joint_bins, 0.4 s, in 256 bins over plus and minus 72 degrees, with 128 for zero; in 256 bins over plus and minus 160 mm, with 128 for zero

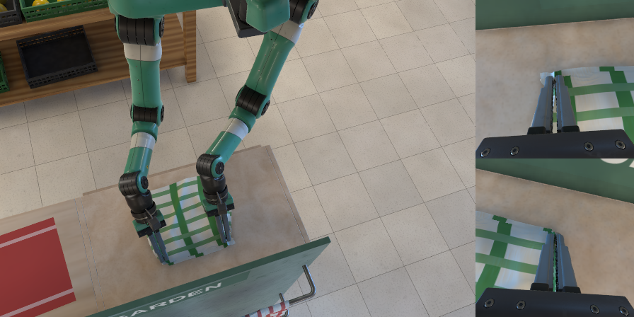R joints 19 6 95 -156 64 -35, 450 -264 1156, 67 15 -72, 21 -98 0, 3. L joints -45 28 66 149 70 55, 438 -75 1157, 62 6 -78, 9 -100 0, 4. Torso joints 621. Base. Camera 810 -250 2488, -41 19 -89, 27 96 8

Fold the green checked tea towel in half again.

128 127 131 128 128 129 13 128 128 131 128 130 127 0 128 128 128 128
